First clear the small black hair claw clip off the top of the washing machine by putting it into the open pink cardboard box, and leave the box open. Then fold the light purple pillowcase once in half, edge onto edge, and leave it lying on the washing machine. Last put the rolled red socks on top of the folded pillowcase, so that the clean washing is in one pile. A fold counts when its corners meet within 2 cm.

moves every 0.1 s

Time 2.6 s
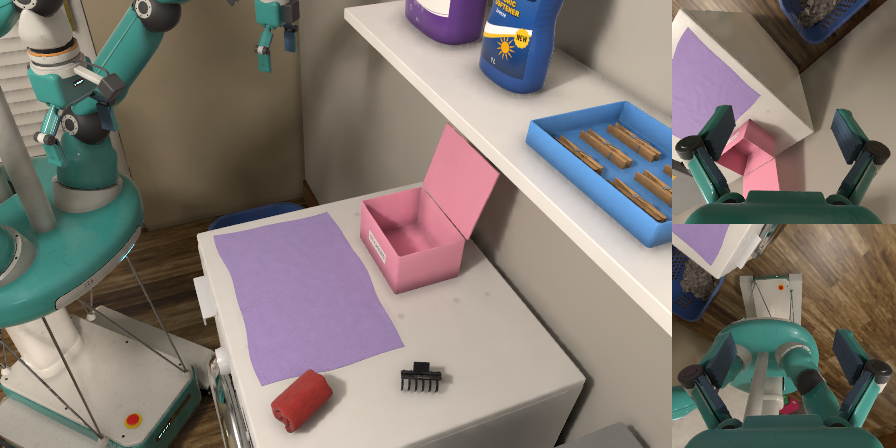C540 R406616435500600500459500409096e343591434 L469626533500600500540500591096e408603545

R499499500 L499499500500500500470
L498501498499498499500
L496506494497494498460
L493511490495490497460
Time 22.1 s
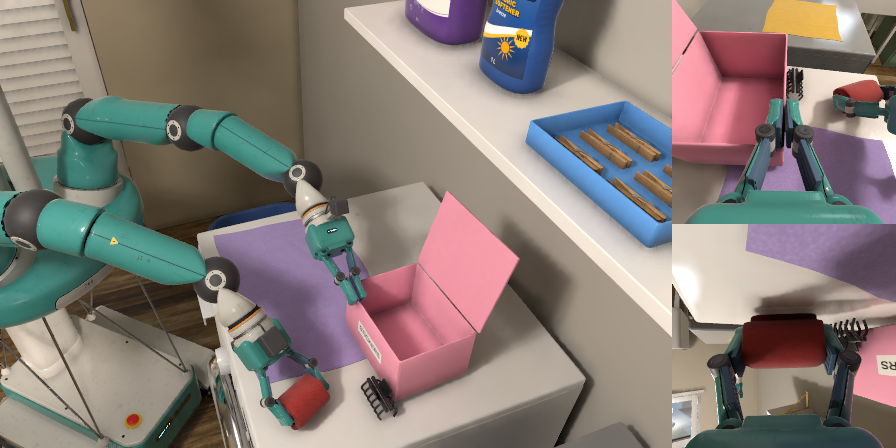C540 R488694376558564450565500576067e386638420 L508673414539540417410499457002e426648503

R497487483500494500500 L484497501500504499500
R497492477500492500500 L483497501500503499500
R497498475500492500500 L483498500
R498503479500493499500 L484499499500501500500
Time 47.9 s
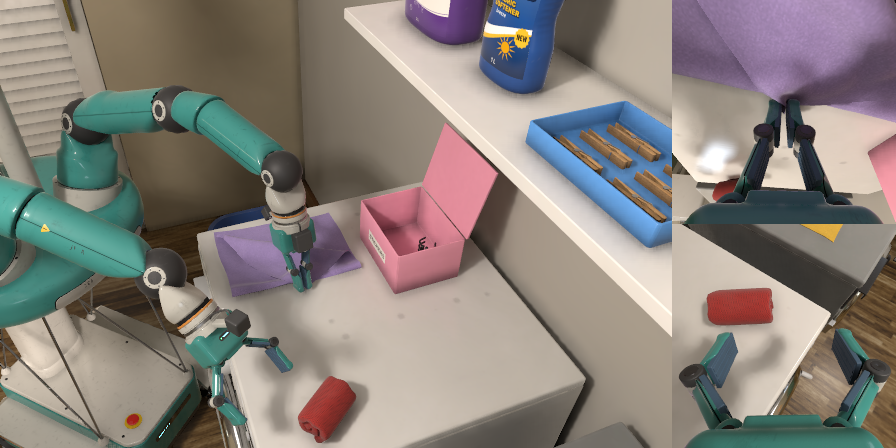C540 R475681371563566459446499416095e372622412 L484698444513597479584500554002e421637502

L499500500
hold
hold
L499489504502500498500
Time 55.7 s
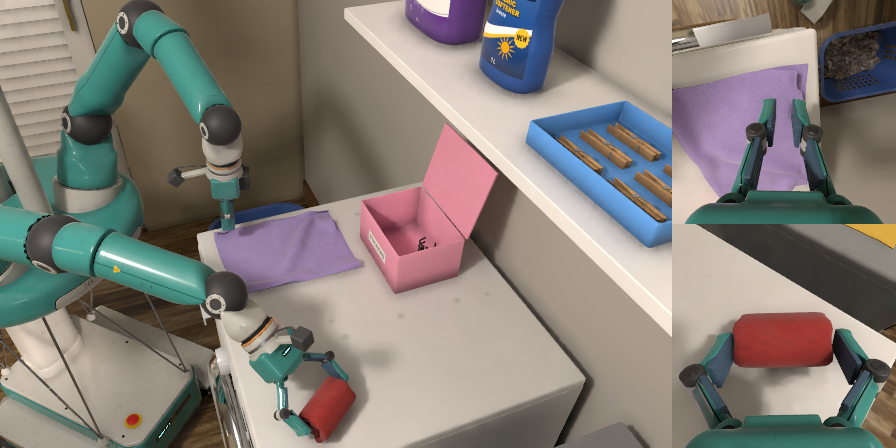C540 R497694375566563459448500415095e390651420 L443687477493600507481492598016e405603525

L491511491498489494500
L494518494499493497500
L497520498499497499500
L499517500499499499500
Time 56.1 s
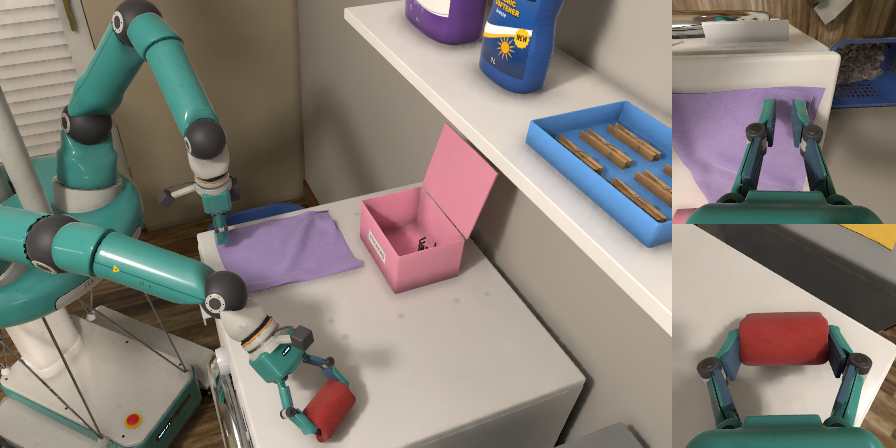C540 R497694375566563459448500415079e390651420 L441693474498600504470495595016e404603524

L499511501
L499506501500500500511
L499503502
L498500505500500500522
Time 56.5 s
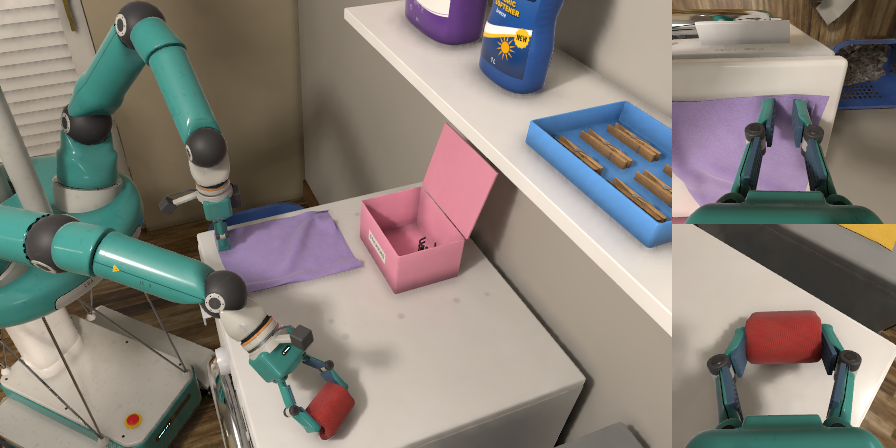C540 R497693375566563459448500415068e390651420 L441698474499600504469496595018e405604524

L498500506
L498501506500500500517
L498501507
L498501507500500500516
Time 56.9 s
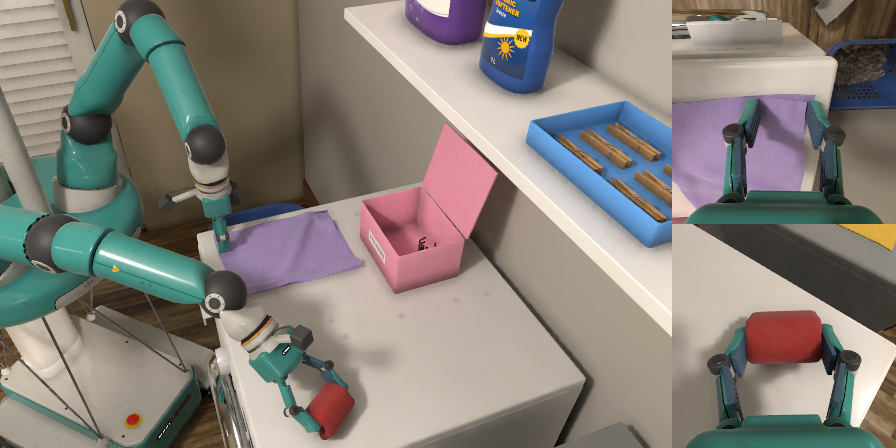C540 R497693375566563459448500415067e390651420 L440698477499600503469497595050e405603526

L498501507
L498499506
L498489504
L499478504500501500506
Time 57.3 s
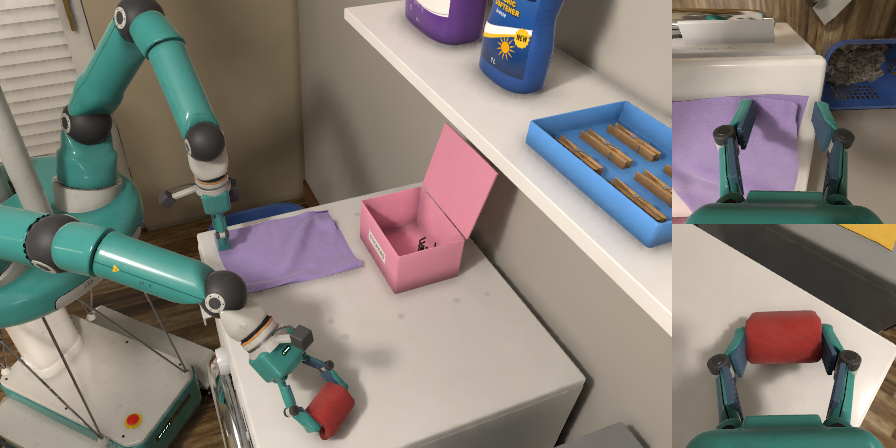C540 R497693375566563459448500415067e390651420 L439697479499600503469496595060e404602528

L500470513499503500500
L501469525498505500510
L501477539496508500500
L500487548495510500514
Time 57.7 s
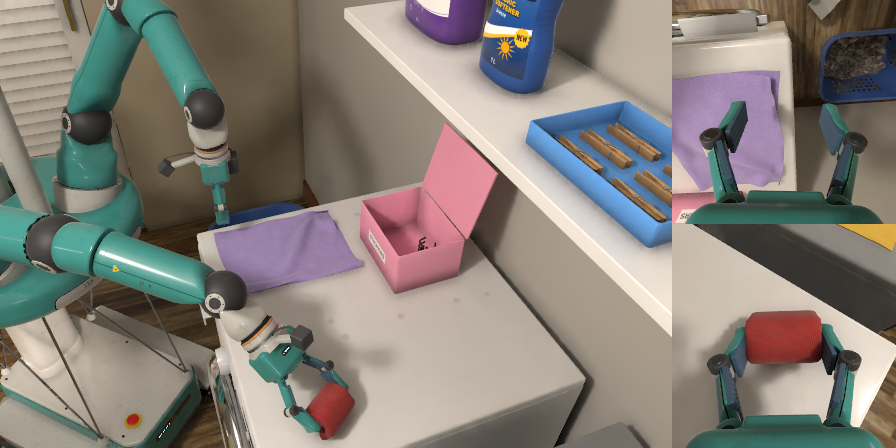C540 R497693375566563459448500415067e390651420 L439686490500600500476500597075e398596539

L500492551495511499500
L501492550495511499513
L500493546495510499500
L500494541496509499506
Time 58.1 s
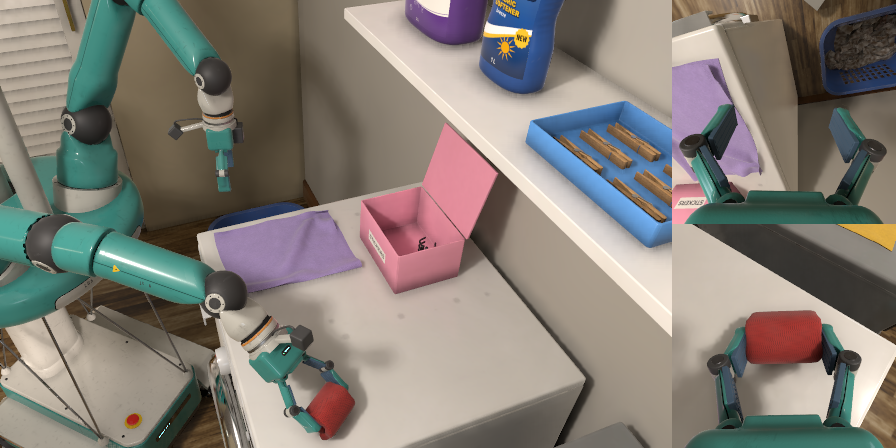C540 R497693375566563459448500415067e390651420 L439683511500600491492509599093e388592556

L501495531497507499500
L501496521499505499500
L500497510
hold
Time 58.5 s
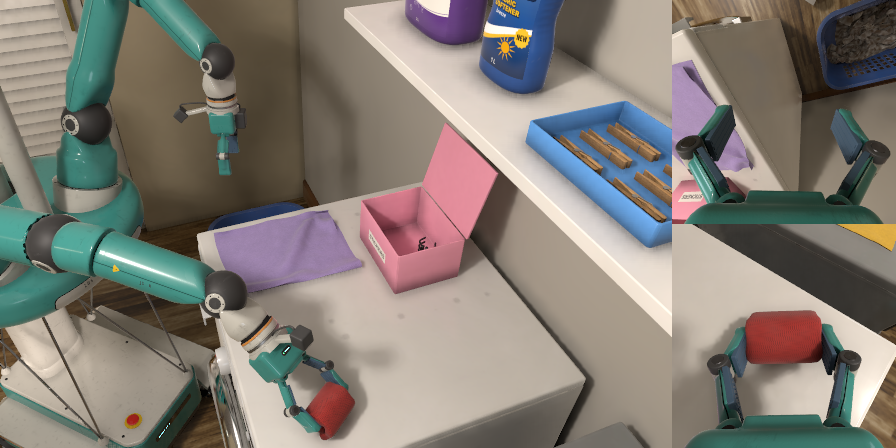C540 R497693375566563459448500415067e390651420 L439682521501599488500512599096e384591561

hold
L500499500500500500500
hold
hold
R497490504
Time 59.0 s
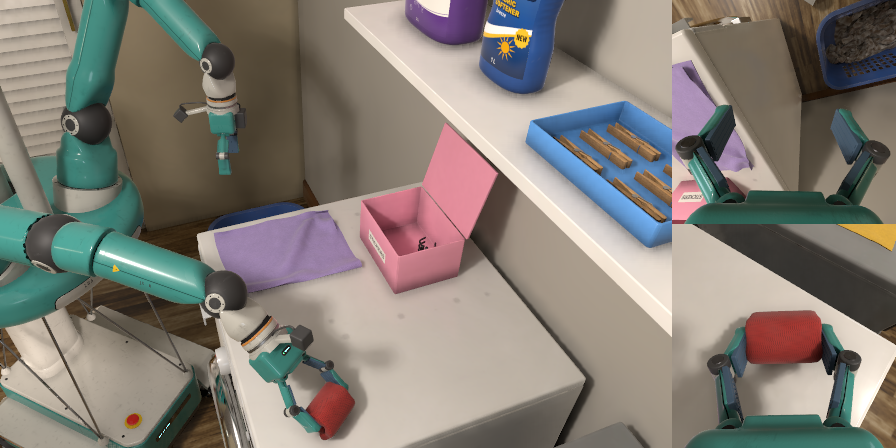C540 R497693375566563459448500415067e390651420 L439682521501599488500512599096e384591561

R495479508
R494468513500499500500
R492467519500498501500
R490471527500497501500
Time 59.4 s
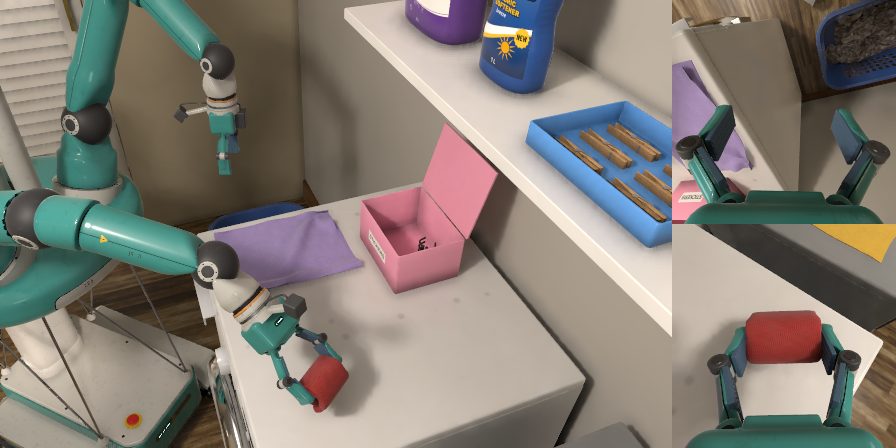C540 R495683380566563460449499414067e386639421 L439682521501599488500512599096e384591561

R489478536500496501500
R488486544501494501500
R487493549501493502500
R487497551501493502500
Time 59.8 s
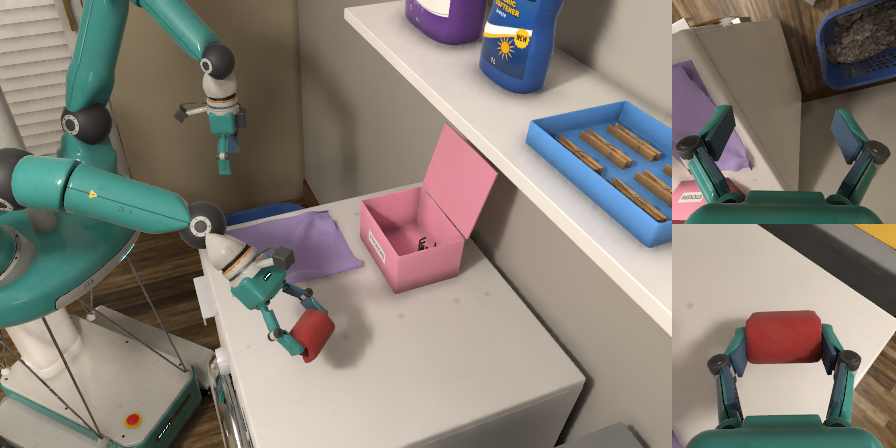C540 R489677401569565467457499410067e380623424 L439682521501599488500512599096e384591561

R487497552501494502500
R487497552501493501500
R488498551501493501500
R488498551500493501500
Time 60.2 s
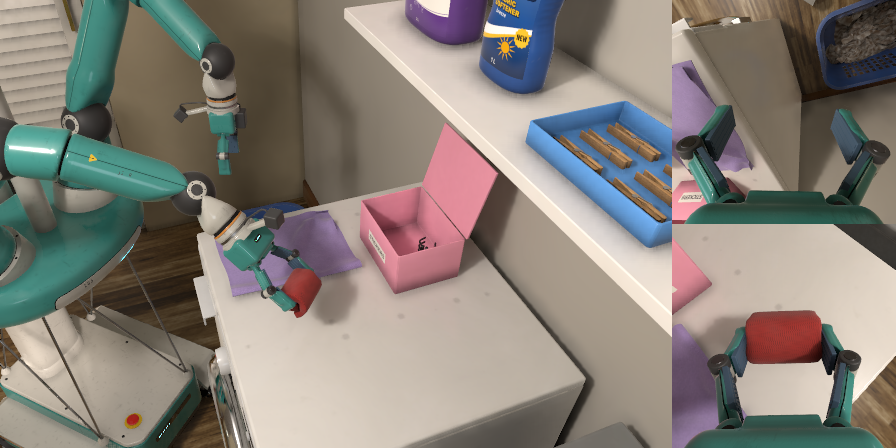C540 R483676423571566474467499406067e375614431 L439682521501599488500512599096e384591561

R488498552500493501500
R487498552501493501500
R487497551501493501500
R487497551501493501500
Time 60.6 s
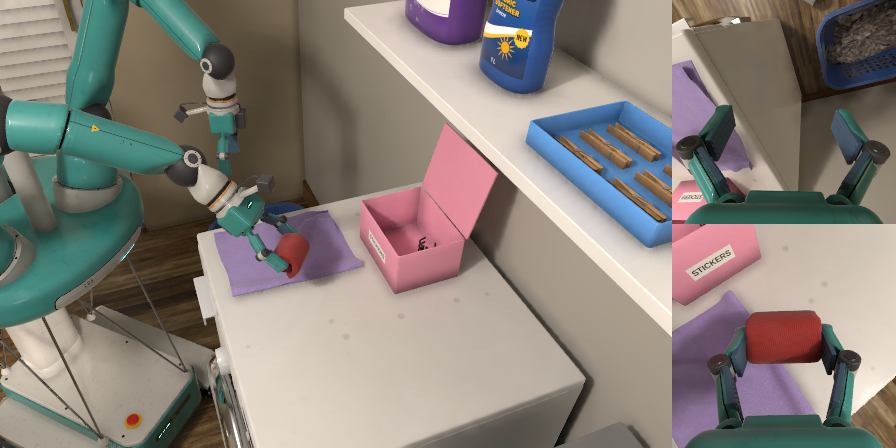C540 R477676445572567482477499403067e372608439 L439682521501599488500512599096e384591561

R488498551500493500500
R488501549500493500500
R489506545500494500500
R492517532501496500500
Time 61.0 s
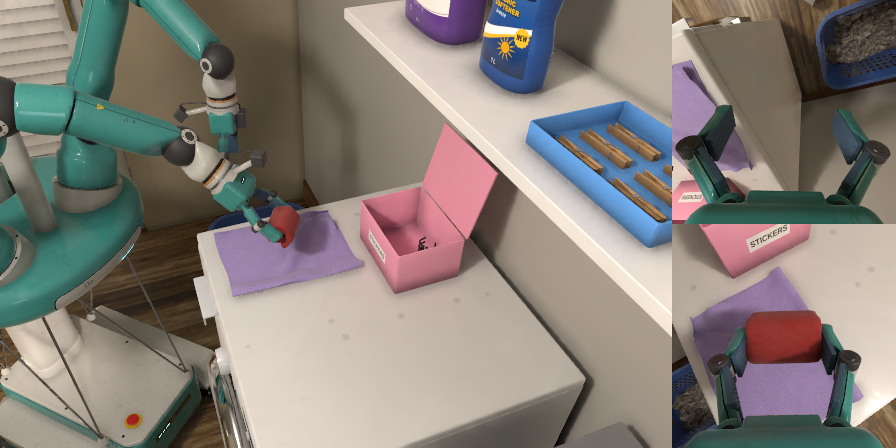C540 R472678465574567489485499401067e370605447 L439682521501599488500512599096e384591561

R495526518501498500500
R497529509
R498525505
R499519502
